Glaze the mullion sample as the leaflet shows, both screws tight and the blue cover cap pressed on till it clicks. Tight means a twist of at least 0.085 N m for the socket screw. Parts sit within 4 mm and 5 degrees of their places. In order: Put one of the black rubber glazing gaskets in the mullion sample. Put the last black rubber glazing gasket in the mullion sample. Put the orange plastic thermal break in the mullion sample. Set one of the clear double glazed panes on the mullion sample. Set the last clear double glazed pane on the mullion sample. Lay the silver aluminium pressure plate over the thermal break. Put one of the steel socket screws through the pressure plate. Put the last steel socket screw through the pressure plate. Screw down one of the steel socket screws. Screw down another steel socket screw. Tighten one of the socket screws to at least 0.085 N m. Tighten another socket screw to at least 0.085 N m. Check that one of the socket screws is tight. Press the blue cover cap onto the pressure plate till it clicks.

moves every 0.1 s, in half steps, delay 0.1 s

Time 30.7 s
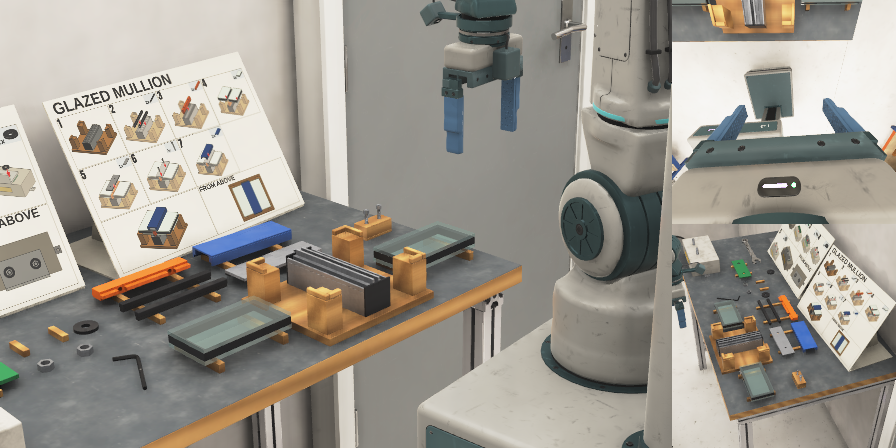C521 R546607599500600500567500575110e573509525

hold
B505500495
B518500484
B533499470
R496502505 B540499463
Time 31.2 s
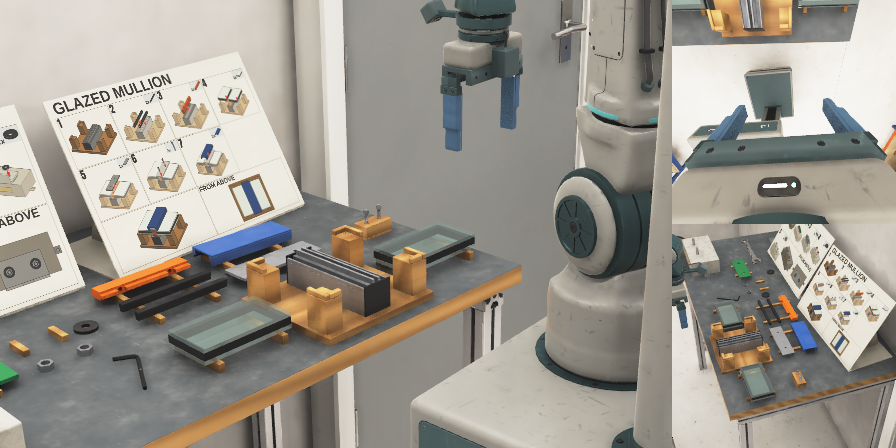C521 R545606602500600500569500573110e572509527

R499502504 B535499467
B519500482
hold
hold
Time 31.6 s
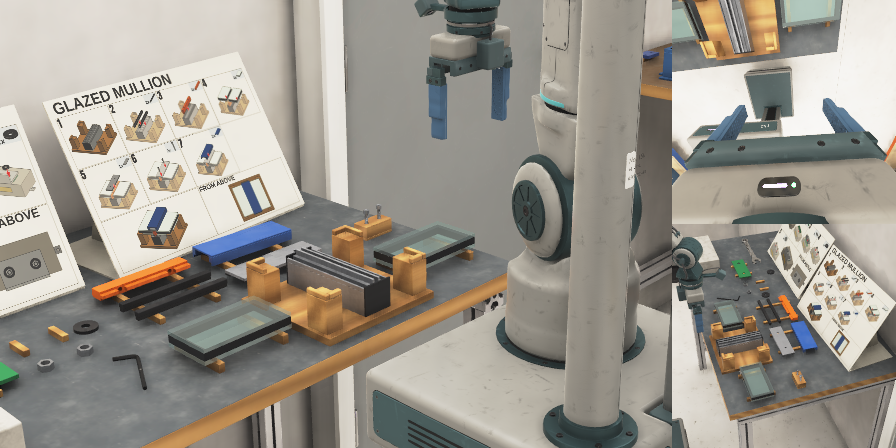C521 R543607614500600500574500567110e563509537

hold
hold
hold
hold
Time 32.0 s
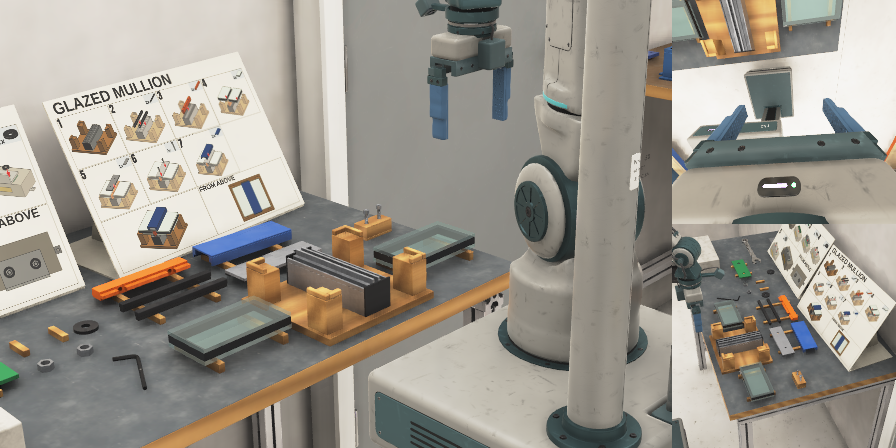C521 R543607613500600500574500567110e564509537

R483508501500492500500
R458520505500480500500
R422536508500466500500
R393550511500454500483
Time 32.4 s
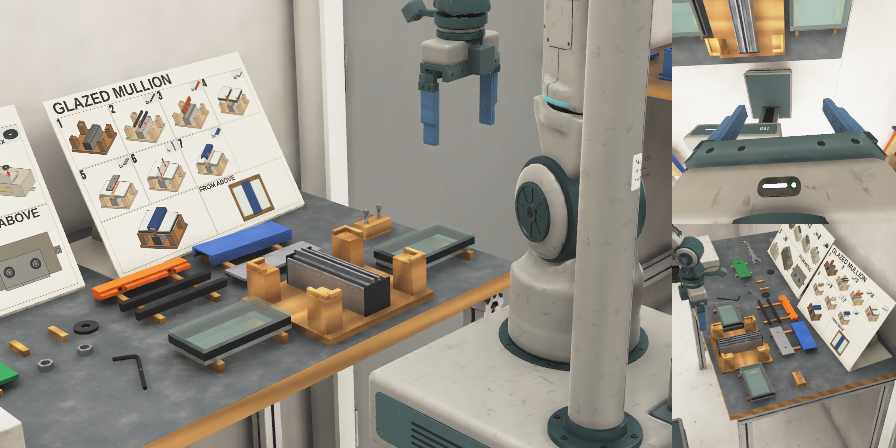C521 R538609614500600500567500574110e562509539

R378556512500446500500
R374556513500444500470
R375554509499444502500
R375552507501444503485
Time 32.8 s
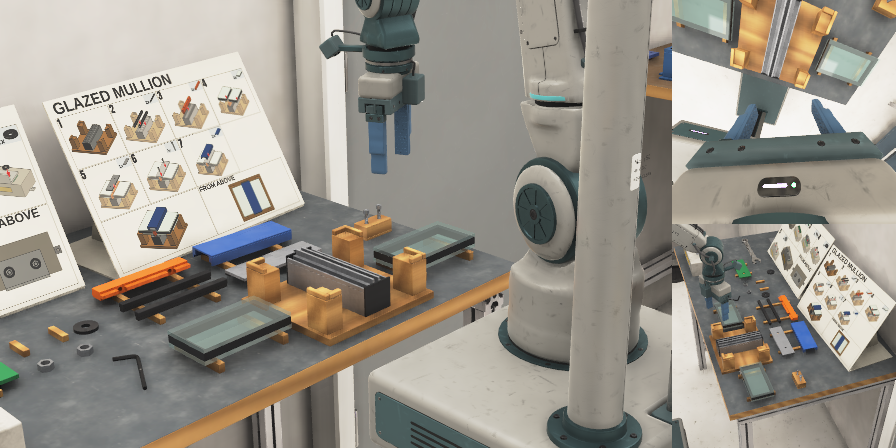C521 R513620616501600500535500593078e553512553

R377552510502444501500
R378554512502444501484
R377556516499444502500
R375556516499444502485
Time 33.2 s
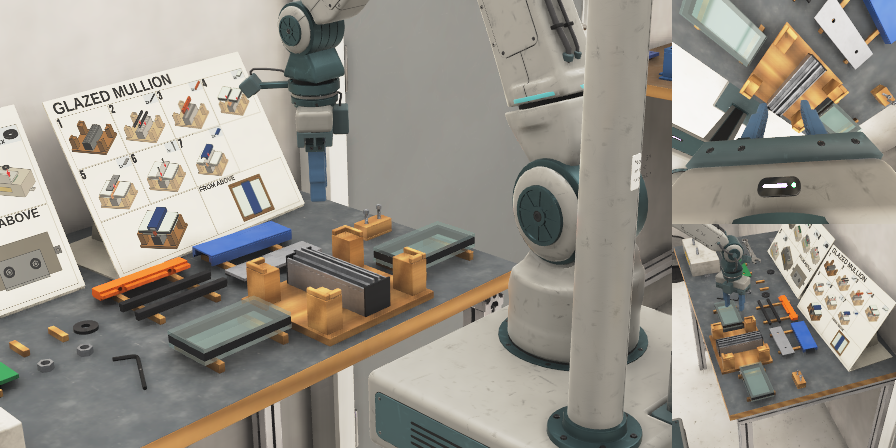C521 R488632618501600500497500600047e539518567

R377558516500444500500
R377560516502444501500
R377560514501444503500
R379556509501446503500
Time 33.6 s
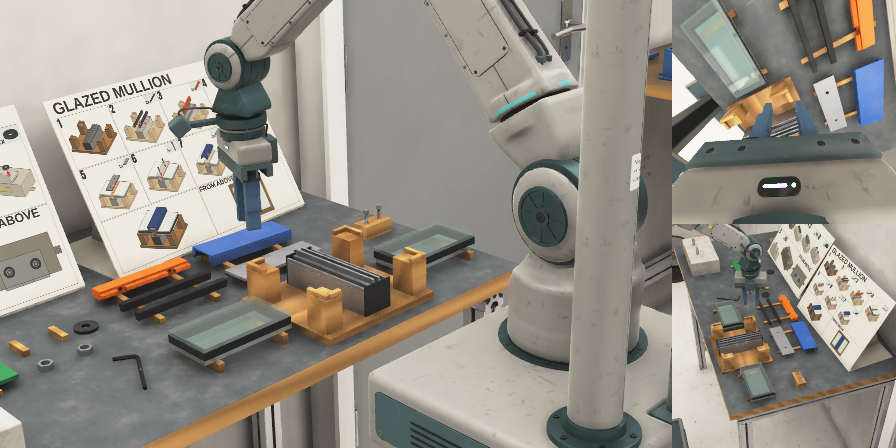C521 R463644621501600500458500591032e524531580

R396554504501454503500
R419552503502464501500
R450548505502478501500
R475542505499490502500
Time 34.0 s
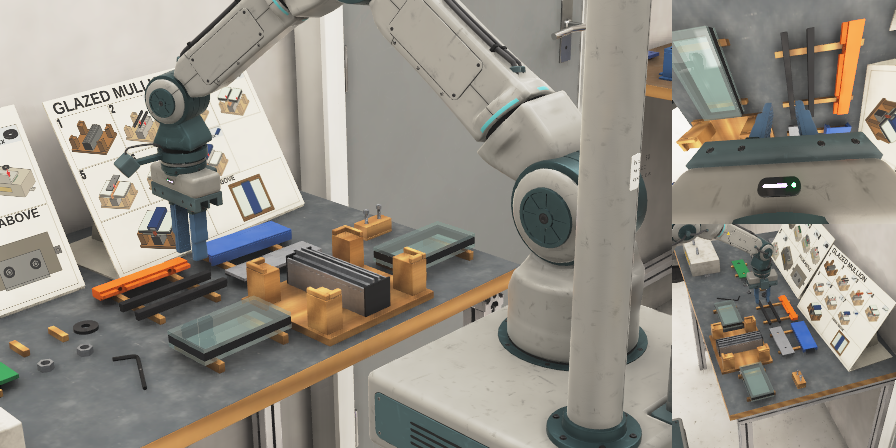C521 R443655622501600500433500574032e510547587

R491532503
R499520502
R500512500502500501500
R503506499
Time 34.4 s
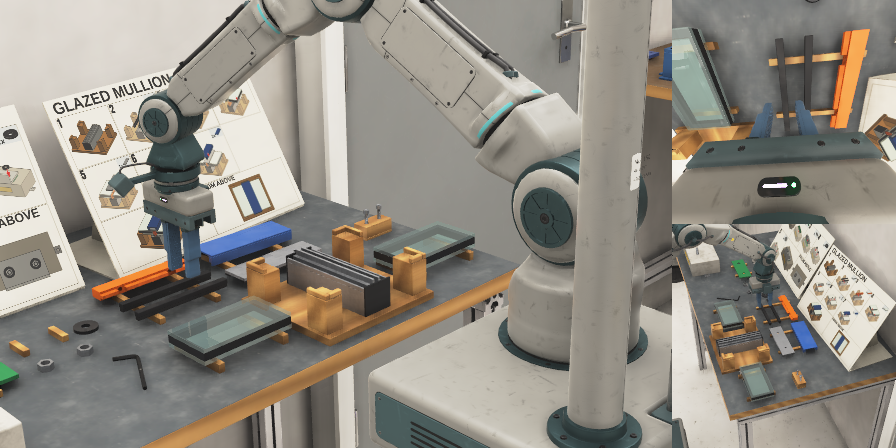C521 R441661623500600500431500572032e506552589

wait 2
R500500500
hold
R500502500
R501512503
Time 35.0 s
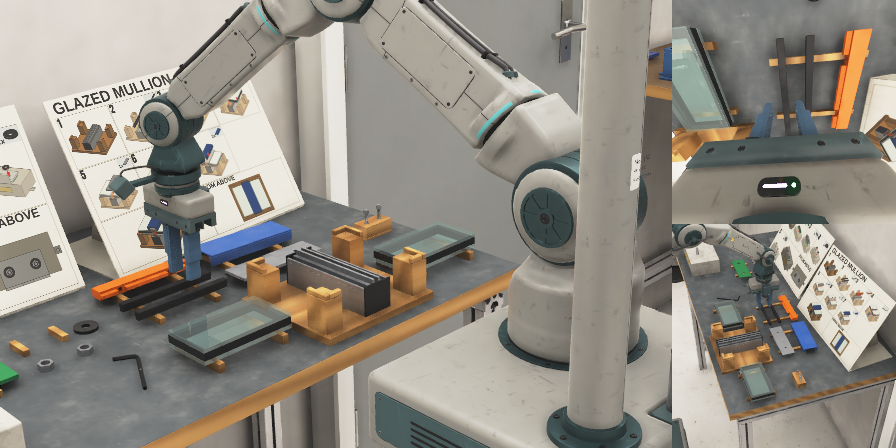C521 R441661622500600500431500572032e506553589

R503522503
R503530505
R503528505
R501524503
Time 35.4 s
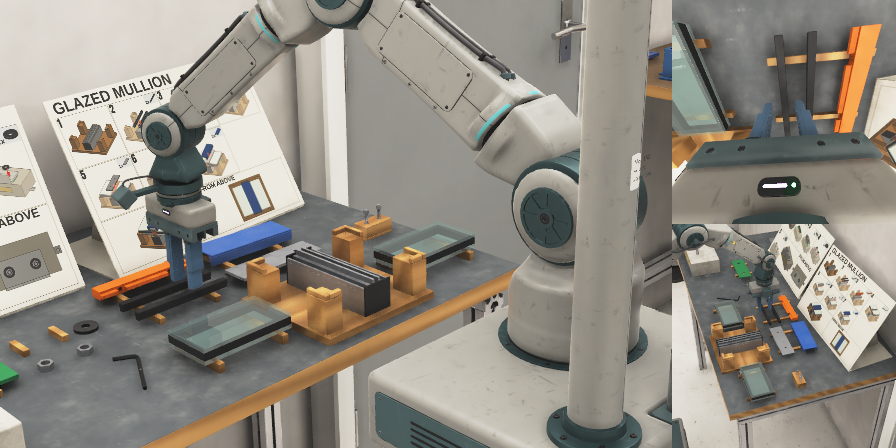C521 R442666623500600500431500572032e505555590

R500516500
R498510499
R500506500
hold
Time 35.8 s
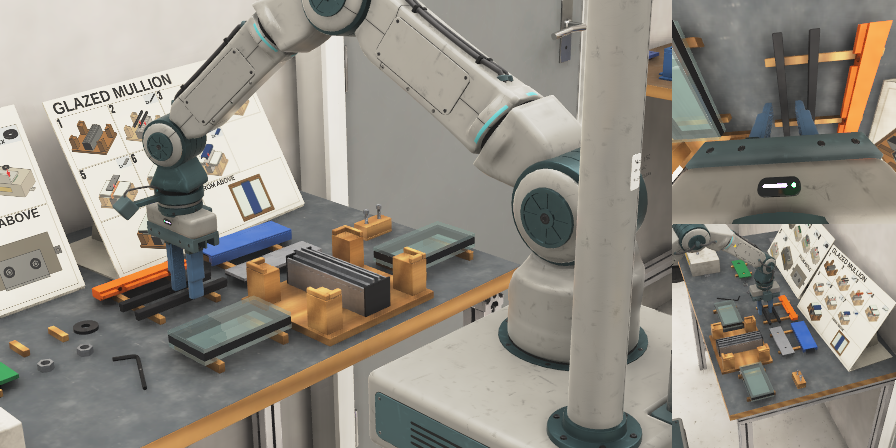C521 R442669623500600500431500572032e504557591

hold
R500500500500500500468
hold
hold
hold
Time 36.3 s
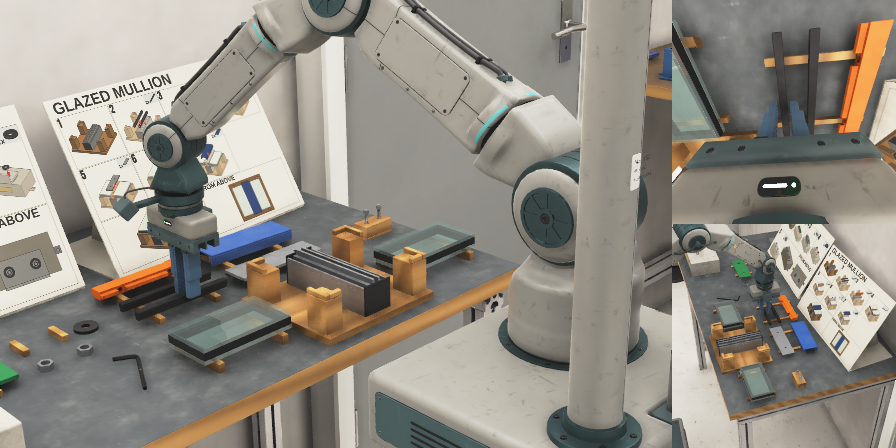C521 R442669623500600500431500572010e504557591

R501496498
R500478500
R498456499
R498434499
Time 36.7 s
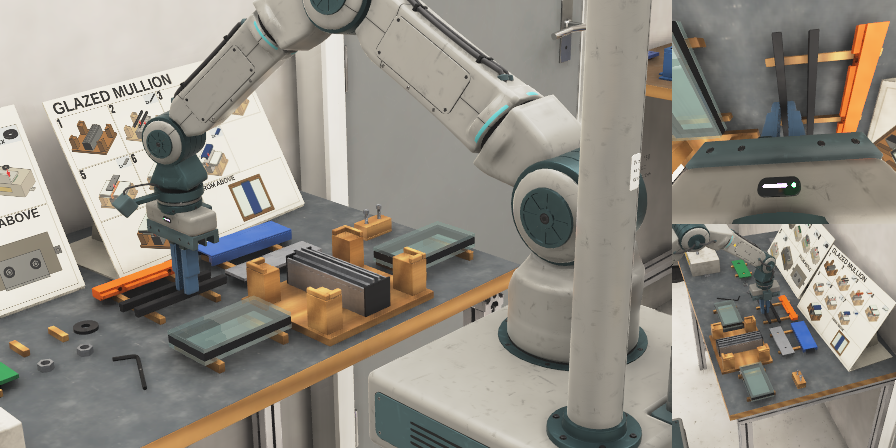C521 R442667623500600500431500572010e505556591

R500426500
R502440501
R502460501
R502482501
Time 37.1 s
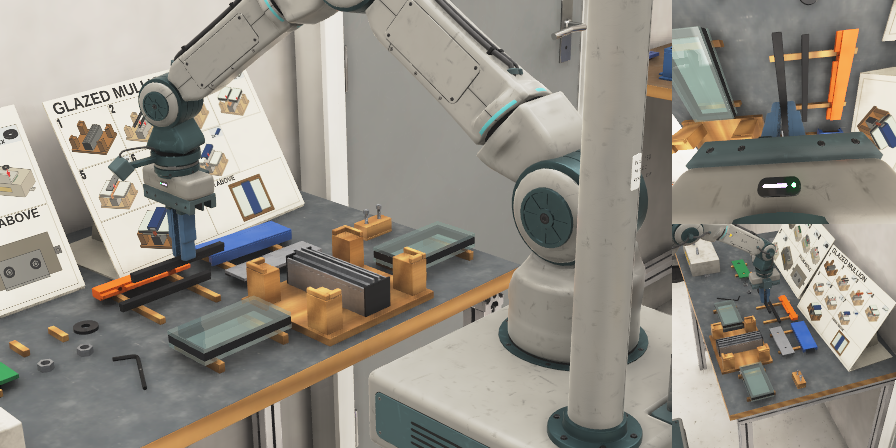C521 R442654623500600501431499572010e508549588

hold
hold
hold
R515500499500514500500
R535498497500532500500
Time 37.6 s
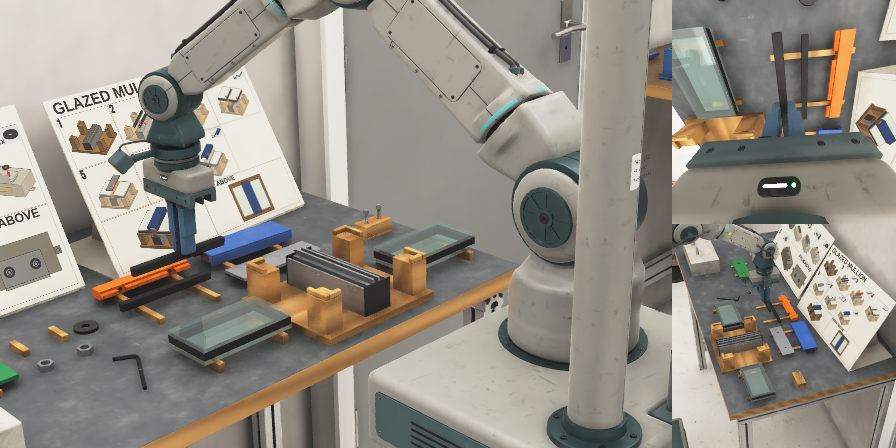C521 R442652623500600500431500572010e509548588

R561498495500552500500
R582500493500568500500
R593500493498578499500
R595500493498580499500
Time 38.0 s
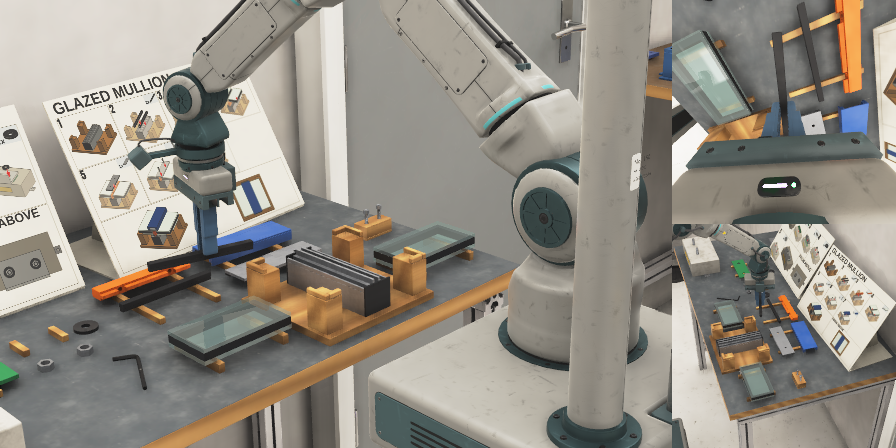C521 R453652622500600501459499591010e514542585

R597500494501580498500
R597500492501578498500
R595496491500578500500
R591496492500578500500
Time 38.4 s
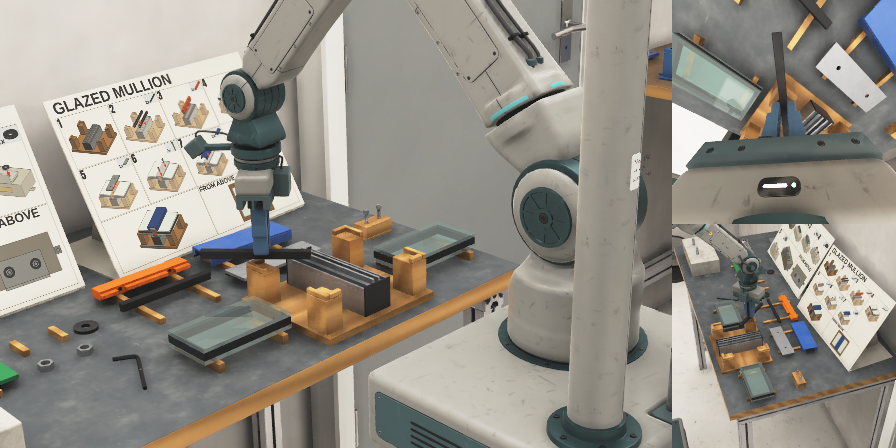C521 R473653621500600501515499599010e521533579

R582498493500572500500
R571500494498562499500
R556504495498546499500
R540508499501532498500
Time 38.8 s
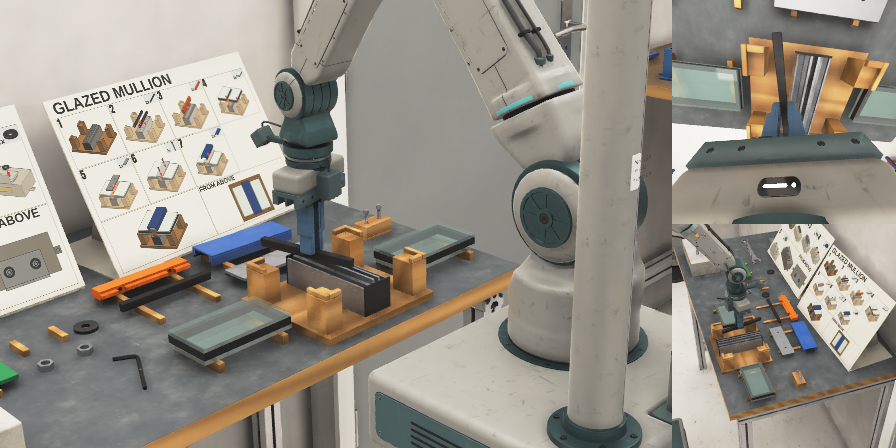C521 R490652619500600500561500579010e526527575

R521514499501516498500
R509516499500506500500
R503514499
R501508498500500500500
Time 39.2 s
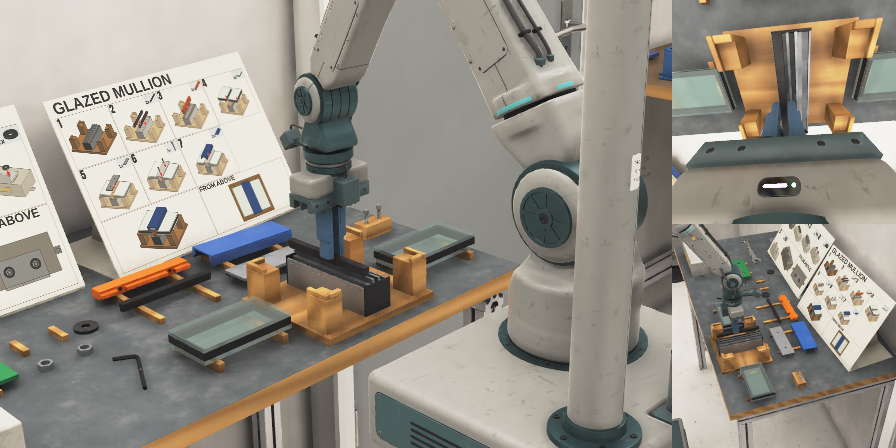C521 R495655619500600500572500569010e527527575

hold
hold
hold
R498504499
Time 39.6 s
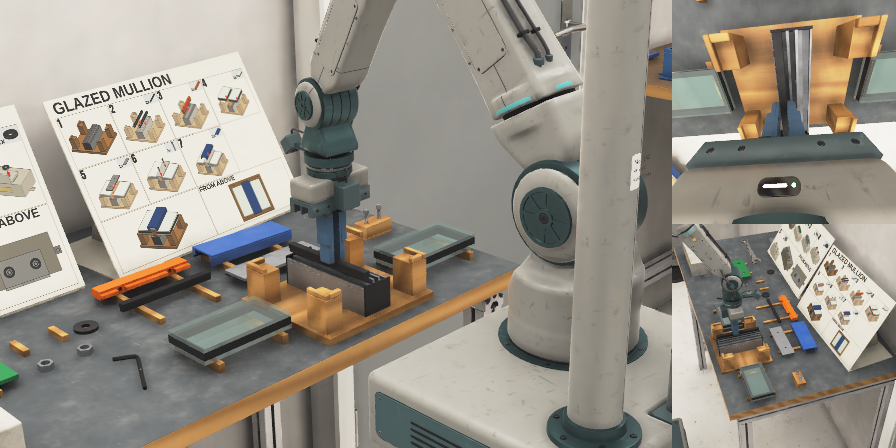C521 R495656619500600500573500569010e526527575

R497508497
R499510497
R501510498
R502510501
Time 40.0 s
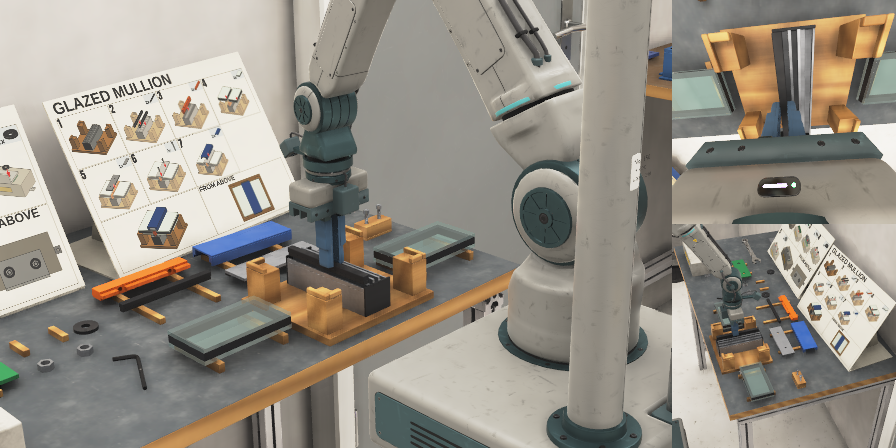C521 R495657618500600500572500569010e526528576

R500508500500500500514
R500504500500500500508
hold
hold
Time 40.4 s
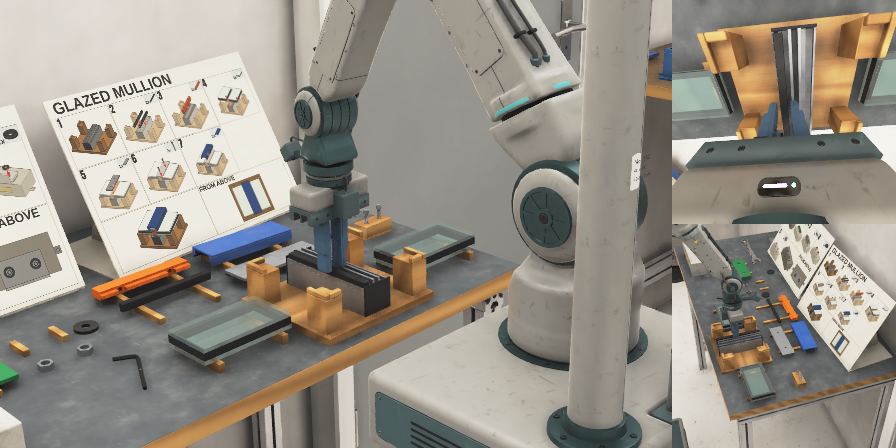C521 R495659618500600500572500569018e525528576

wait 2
R499480502500498500500
R493464502500494500500
R473464504500480500500
R448478506500462500503
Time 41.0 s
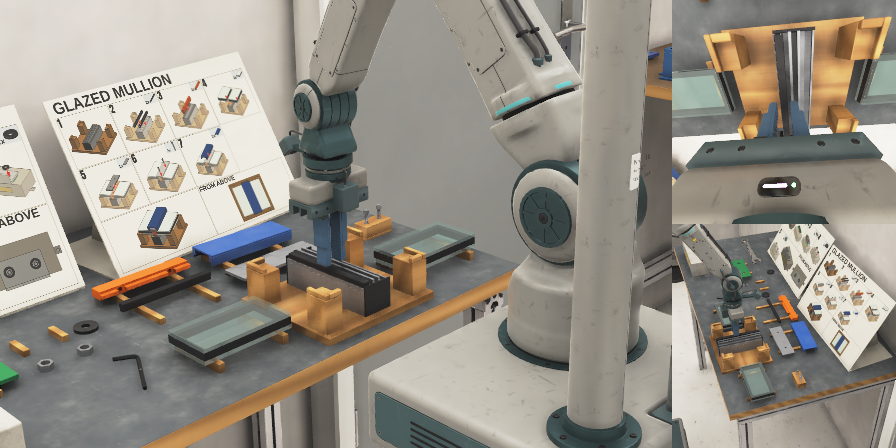C521 R495655619500600500571500570018e527527575

R418494513500442500500
R400502517500426500505
R392502521500418500500
R389500524500416500504
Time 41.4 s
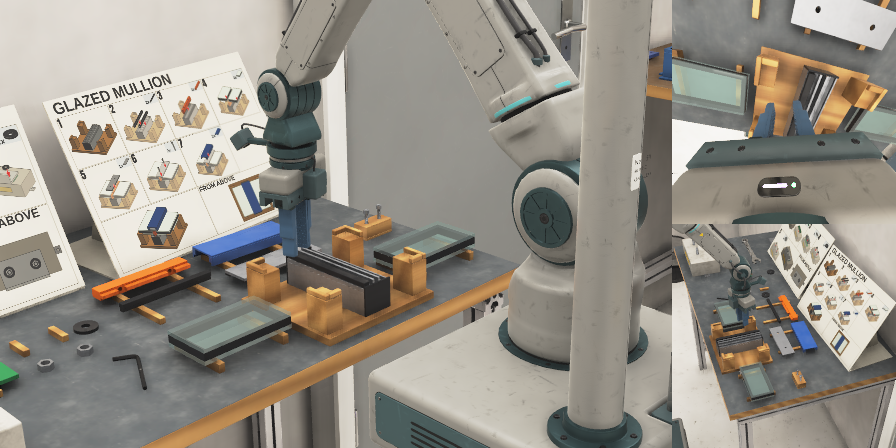C521 R480653621500600500540500592026e523530577

R391498525499416502500
R391500525499416502500
R391500525500418500500
R392504521500422500500
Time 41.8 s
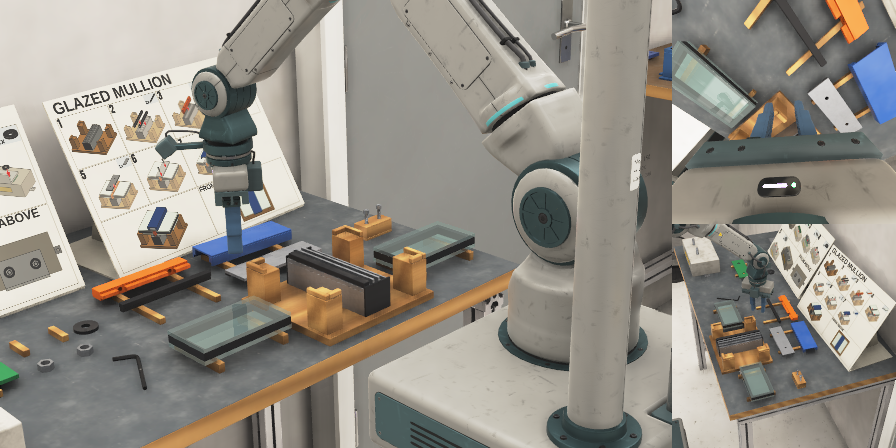C521 R457652626500600500481500598030e515541585

R406516517501432503500
R426532514501446503505
R453546510502466501500
R473552506500482500497
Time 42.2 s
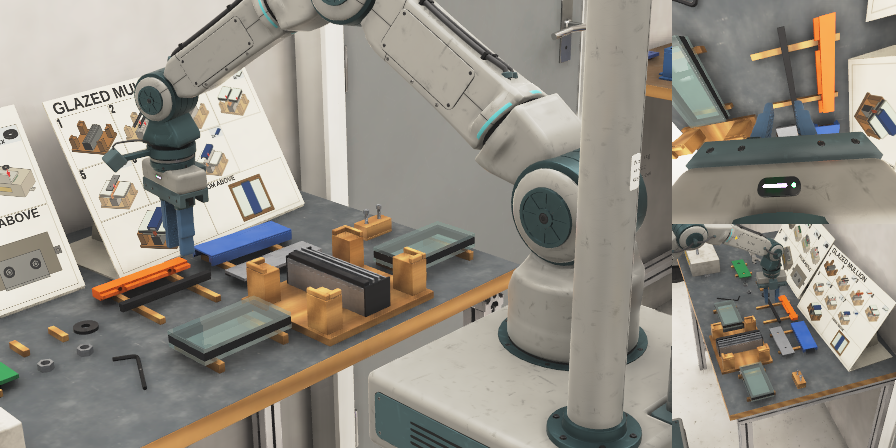C521 R438655630500600500437500578035e506555591

R489544503
R496530501
R498516499
R500508500
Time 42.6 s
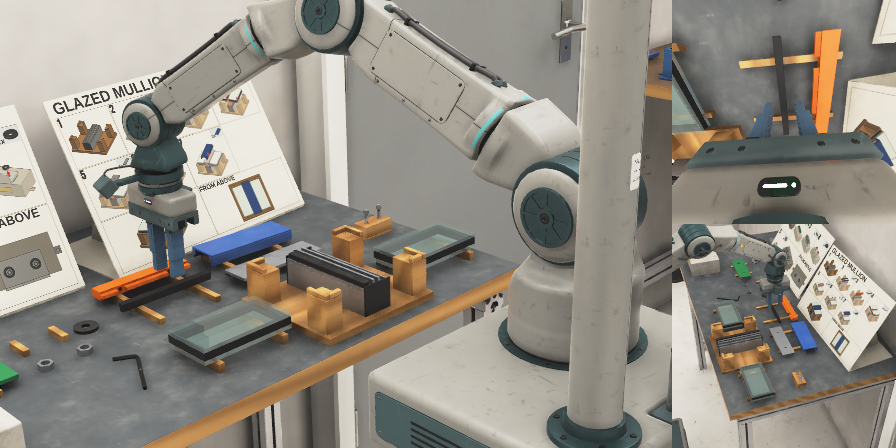C521 R434664631500600500431500573032e502563593

hold
hold
hold
R503508499
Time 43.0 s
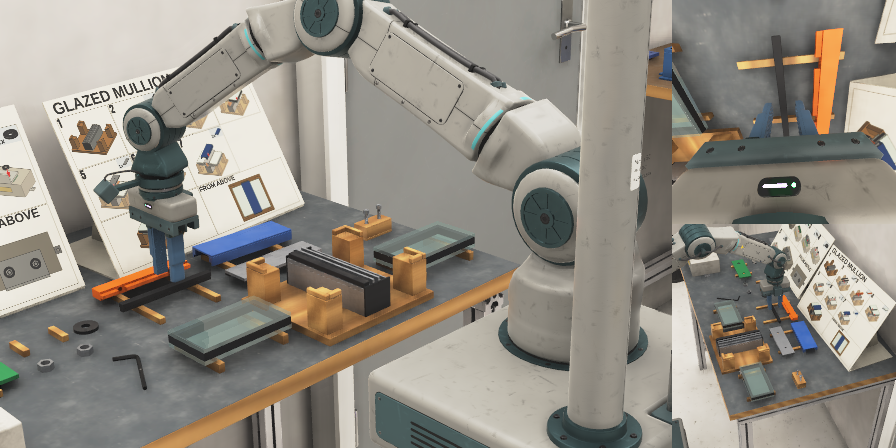C521 R434665631500600500431500573032e502564594

R504516499502498501500
R504520501
R502514501
R502510501
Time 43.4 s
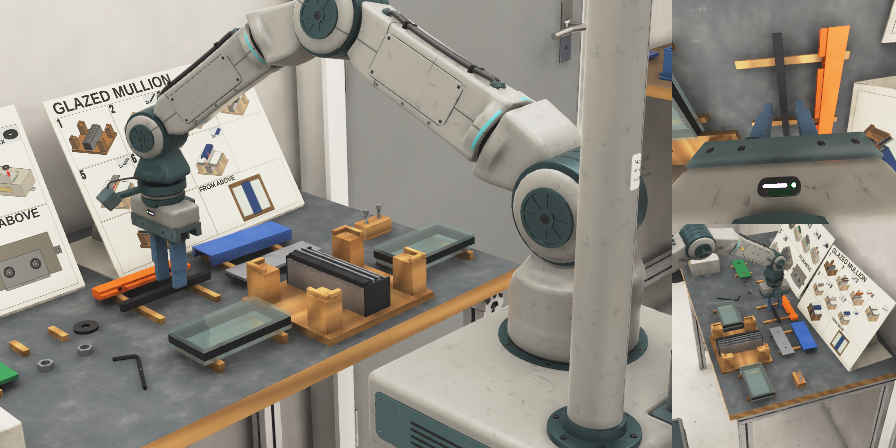C521 R435668631500600501431499572032e501564594

hold
hold
R500500500500500500468
hold
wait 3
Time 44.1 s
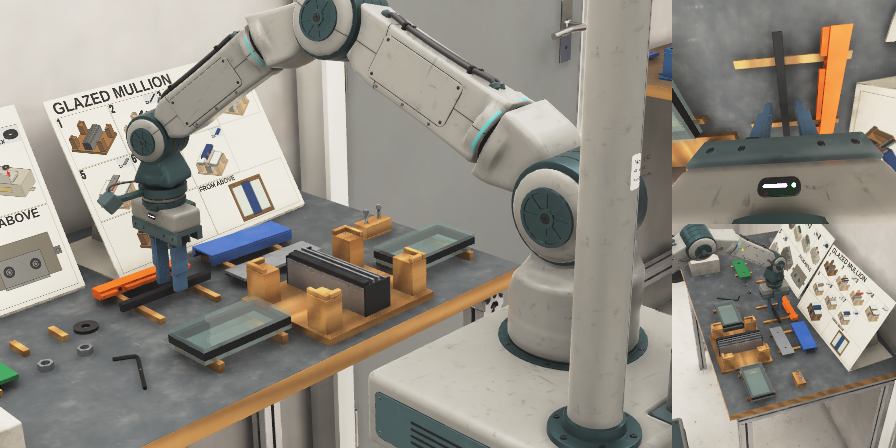C521 R435669631500600501431499572032e501565594

hold
hold
hold
R500496500
R502478501
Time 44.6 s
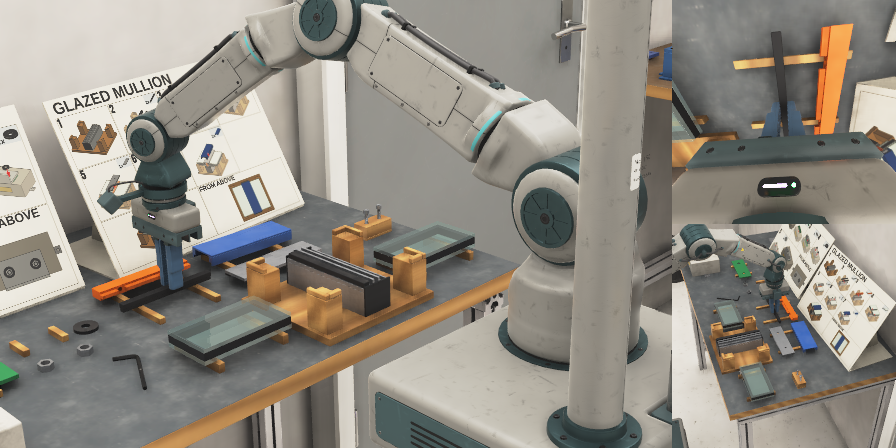C521 R435669631500600501431499572010e501565594

R503456499
R503434499
R503424499
R501438498
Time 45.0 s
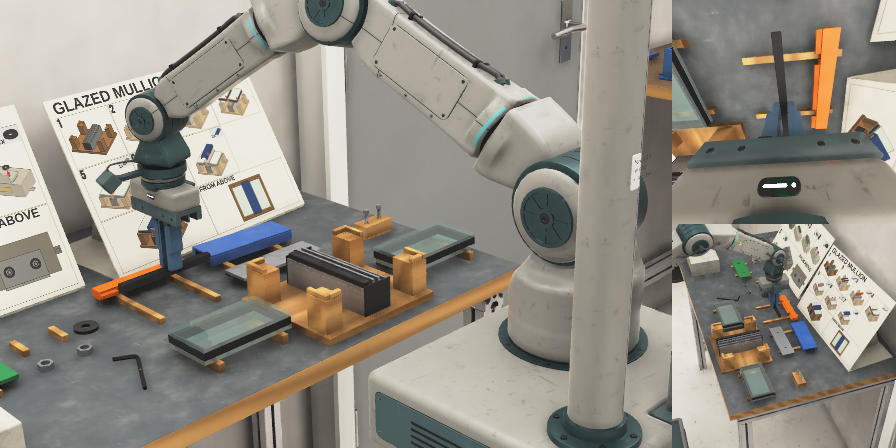C521 R435660631500600501431499572010e503561593

R501460498
R500482500
hold
hold
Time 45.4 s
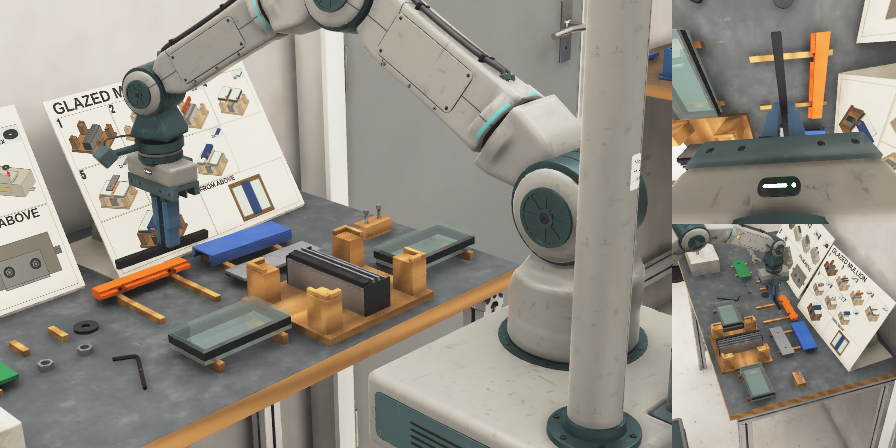C521 R435652630500600501431499572010e505556591

R500500500
R503500499500502500500
R520502498500514500500
R545502498499528502500
R580500495499550502500
